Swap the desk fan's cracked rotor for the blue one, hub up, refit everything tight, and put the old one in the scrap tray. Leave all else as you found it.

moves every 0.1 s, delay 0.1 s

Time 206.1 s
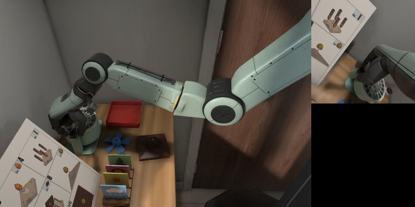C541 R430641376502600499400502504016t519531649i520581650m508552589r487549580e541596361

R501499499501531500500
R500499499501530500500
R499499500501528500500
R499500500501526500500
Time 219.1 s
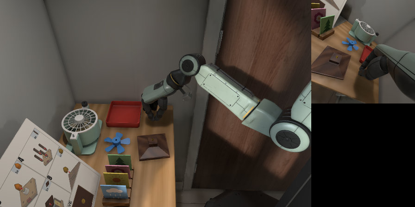C541 R497654407500600498401500512000t519547649i523563650m508553583r487550573e590614354

hold
hold
R499493500500502500500t500500499i500499500r500500501
R497485501500505500500t500491500i499509501m500500503r500499503
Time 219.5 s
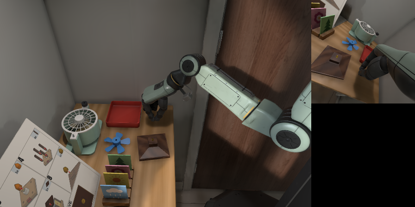C541 R497654407500600498401501512000t519547649i523563650m508553583r487550573e590614354

R495477501500507500500t500482500i497520500m500500506r500499506
R492473502500508500500t500480500i497523499m500500506r500499506
R486472502500509500500i498516499
R479474501500510500500t500494500
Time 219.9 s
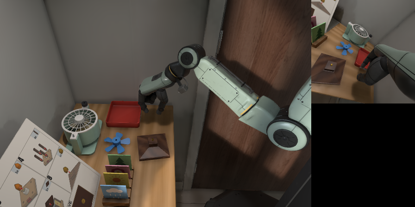C541 R494644408500600499403500523019t519529649i520583650m508553589r487548579e588614355

R473478500500511500500
R470483500499511499500
R471487501500510500500
R474490501500508500500t500501500
